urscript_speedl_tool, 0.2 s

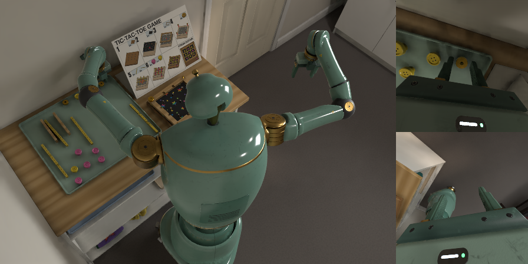R 538 1183 1056, 0 100 0, 100 0 6, 75. L -405 1359 1114, -7 99 8, 73 -1 69, 40. Base. Camera 1386, 5 85 53, 100 -5 0

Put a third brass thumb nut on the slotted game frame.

speedl(in_tool([0.000, 0.000, 0.000, 0.00, 0.00, 0.00]), a=5) # right
rq_move(81) # right
speedl(in_tool([-0.006, -0.002, 0.026, 0.00, 0.00, 0.00]), a=5) # left
rq_move(163) # left
set_base([0.000, 0.000, 0.00])
